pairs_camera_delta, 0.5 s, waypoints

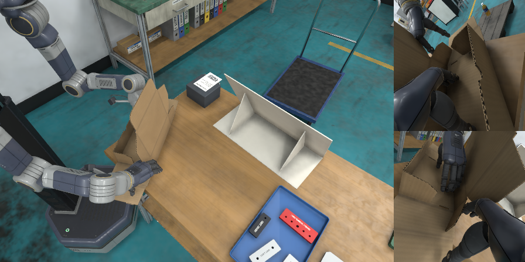R -194 173 904, 5 53 85, 53 -73 43, 96, tips 15 -12 123, 22 97 127, 4 107 125, -13 106 121, -28 104 102. L -202 34 1044, 19 60 78, -10 -78 62, 96, tips 15 11 122, 21 -106 124, 4 -107 125, -12 -107 122, -26 -107 101. Base. Camera 1708, 0 -61 -79

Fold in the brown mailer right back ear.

R: position x=+15 y=+14 z=-11 rotation rx=-1.5 ry=-1.2 rz=-1.2 thumb thumb_x=+0 thumb_y=+0 thumb_z=+0 index index_x=+4 index_y=-2 index_z=+0 middle middle_x=+0 middle_y=-1 middle_z=+0 ring ring_x=+0 ring_y=+1 ring_z=+1 little little_x=+0 little_y=-1 little_z=+0 | L: position x=+3 y=+5 z=+5 rotation rx=-0.2 ry=-0.9 rz=+0.0 grip=-8 thumb thumb_x=+4 thumb_y=-3 thumb_z=+0 index index_x=+1 index_y=+1 index_z=+0 middle middle_x=+3 middle_y=+2 middle_z=+1 ring ring_x=+0 ring_y=+0 ring_z=+0 little little_x=-14 little_y=-8 little_z=-7 | base forward=+0 left=+0 turn_left=+0.0
